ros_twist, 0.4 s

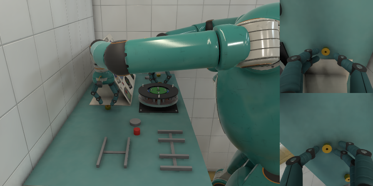R 478 -251 21, 3 -4 -100, 100 -4 3, 43, tips 0 -27 145, 12 39 147, -12 26 146. L 574 123 41, 0 -10 -100, 93 36 -4, 35, tips 0 27 145, 12 -25 147, -12 -26 146. Base. Camera 41 829 452, 43 -81 -39, -89 -46 0

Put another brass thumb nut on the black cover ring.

right_twist: {linear: {x: 0.002, y: -0.005, z: 0.000}, angular: {x: 0.08, y: -0.04, z: 0.00}}
right_gripper: {position: 0.037}
right_thumb: {thumb_x: 0.000, thumb_y: 0.000, thumb_z: 0.000}
right_index: {index_x: 0.000, index_y: -0.021, index_z: 0.001}
right_middle: {middle_x: 0.000, middle_y: 0.000, middle_z: 0.000}
left_twist: {linear: {x: 0.000, y: 0.000, z: 0.000}, angular: {x: 0.00, y: 0.00, z: 0.00}}
left_gripper: {position: 0.036}
left_thumb: {thumb_x: 0.000, thumb_y: 0.000, thumb_z: 0.000}
left_index: {index_x: 0.000, index_y: 0.000, index_z: 0.000}
left_middle: {middle_x: 0.000, middle_y: 0.000, middle_z: 0.000}
cmd_vel: {linear: {x: 0.000, y: 0.000}, angular: {z: 0.000}}
